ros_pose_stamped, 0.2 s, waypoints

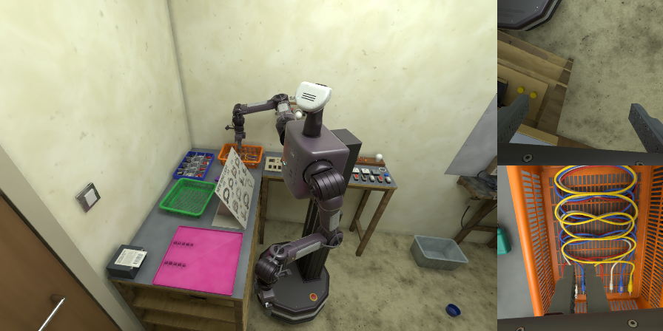R 261 -638 943, 0 0 -100, -31 -95 0, 10. L 323 368 841, 0 0 -100, 0 100 0, 110. Base. Camera 469 774 1818, -16 -79 -59, -98 19 0
right_pose: {position: {x: 0.2606, y: -0.6385, z: 0.9428}, orientation: {x: 0.988, y: -0.157, z: -0.001, w: 0.000}}
right_gripper: {position: 0.0102}
left_pose: {position: {x: 0.3231, y: 0.3683, z: 0.8409}, orientation: {x: 0.000, y: -1.000, z: 0.000, w: 0.001}}
left_gripper: {position: 0.1100}
base: {forward: 0.0000, left: 0.0000, turn_left: 0.000}

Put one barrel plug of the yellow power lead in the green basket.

right_pose: {position: {x: 0.2504, y: -0.6445, z: 0.9411}, orientation: {x: 0.988, y: -0.158, z: -0.001, w: 0.002}}
left_pose: {position: {x: 0.3234, y: 0.3682, z: 0.8408}, orientation: {x: 0.000, y: -1.000, z: 0.000, w: 0.001}}
base: {forward: 0.0001, left: 0.0000, turn_left: 0.000}
